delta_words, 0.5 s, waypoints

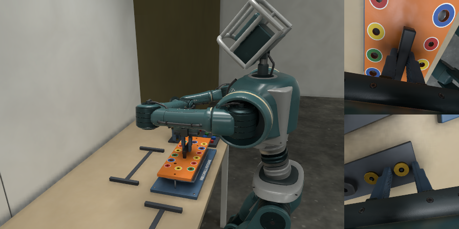R -1 675 1501, -1 100 -1, -41 -2 -91, 38. L 48 587 1179, 0 100 0, 95 0 -32, 18. Base. Camera 699, -1 34 94, 100 4 0

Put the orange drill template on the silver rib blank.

R right 0 tipaway 0 L down 24 tipaway 0 close 18 B500500500
